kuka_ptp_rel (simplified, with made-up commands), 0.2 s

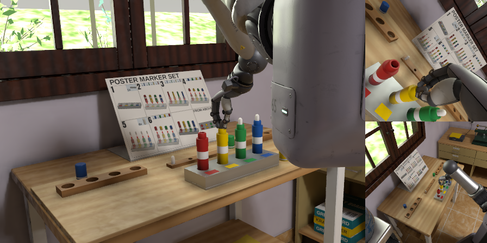R joints 143 36 -85 123 119 -52 -131, 122 -555 154, 0 -4 -100, 58 -81 3, 4, tips 13 32 104, 20 48 104, 5 49 105, -9 36 47. Torso joints 834. Base. Camera 231 371 365, 0 -98 -21, -100 1 -4

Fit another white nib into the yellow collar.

GRIP(0.0)
SET_thumb({thumb_x 0.3, thumb_y -2.1, thumb_z 1.0})
SET_index({index_x 1.1, index_y 1.5, index_z 0.2})
